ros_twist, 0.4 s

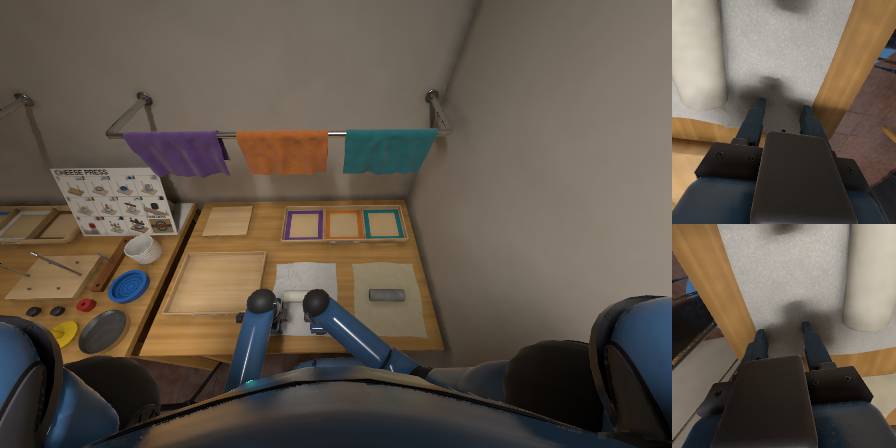R 295 45 13, 0 0 -100, 100 -3 0, 50. L 301 192 13, 0 0 -100, -100 3 0, 51. Base. Camera 104 -3 857, 59 -2 -80, -3 -100 0

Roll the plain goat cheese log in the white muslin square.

right_twist: {linear: {x: 0.004, y: -0.001, z: -0.003}, angular: {x: 0.00, y: 0.00, z: 0.00}}
right_gripper: {position: 0.041}
left_twist: {linear: {x: 0.004, y: -0.001, z: -0.001}, angular: {x: 0.00, y: 0.00, z: 0.00}}
left_gripper: {position: 0.043}
cmd_vel: {linear: {x: 0.000, y: 0.000}, angular: {z: 0.000}}
